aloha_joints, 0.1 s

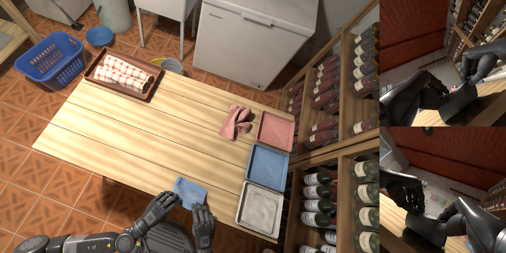R joints 48 44 -103 125 -67 -69 114, 389 -33 74, 77 44 -47, 46 14 88, 0, tips 16 36 126, 22 50 126, 5 51 127, -13 47 122, -27 49 109. L joints 9 43 -58 126 -72 -37 102, 391 46 71, 75 -45 -48, -46 17 -87, 0, tips 16 -37 126, 24 -53 126, 4 -52 128, -13 -47 122, -28 -49 110. Torso joints 330. Base. Camera 378 65 858, 39 5 -92, 34 -93 9
[0.165, 0.742, -1.007, 2.191, -1.260, -0.649, 1.788, 0.00, 0.016, -0.037, 0.126, 0.024, -0.053, 0.126, 0.004, -0.052, 0.128, -0.013, -0.047, 0.122, -0.028, -0.049, 0.110, 0.834, 0.767, -1.796, 2.182, -1.167, -1.197, 1.984, 0.00, 0.016, 0.036, 0.126, 0.022, 0.050, 0.126, 0.005, 0.051, 0.127, -0.013, 0.047, 0.122, -0.027, 0.049, 0.109, 0.330, 0.000, 0.000, 0.000]

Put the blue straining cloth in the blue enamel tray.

[0.264, 0.750, -1.007, 2.238, -0.980, -0.676, 1.624, 0.00, 0.017, -0.056, 0.119, 0.020, -0.043, 0.122, 0.004, -0.043, 0.123, -0.013, -0.048, 0.122, -0.028, -0.049, 0.110, 0.907, 0.782, -1.757, 2.231, -1.002, -1.157, 1.943, 0.01, 0.017, 0.059, 0.117, 0.020, 0.038, 0.121, 0.004, 0.042, 0.123, -0.012, 0.047, 0.122, -0.027, 0.049, 0.109, 0.330, 0.000, 0.000, 0.000]
